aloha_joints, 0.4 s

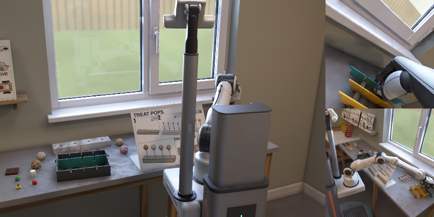R joints 32 56 58 25 35 -57, 823 -372 55, 10 -1 -99, 99 -13 10, 0, tips 22 56 176, 34 75 178, 9 75 178, -14 57 87, -30 57 78. Torso joints 481. Base. Camera -1197 548 832, 92 -24 -30, -25 -97 2
[0.554, 0.982, 1.009, 0.439, 0.606, -1.001, 0.00, 0.022, 0.056, 0.176, 0.034, 0.075, 0.178, 0.009, 0.075, 0.178, -0.014, 0.057, 0.087, -0.030, 0.057, 0.078, 0.481, 0.000, 0.000, 0.000]

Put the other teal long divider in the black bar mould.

[0.554, 0.965, 1.008, 0.416, 0.624, -0.986, 0.00, 0.023, 0.071, 0.171, 0.032, 0.067, 0.175, 0.008, 0.067, 0.174, -0.014, 0.059, 0.081, -0.030, 0.058, 0.074, 0.481, 0.000, 0.000, 0.000]
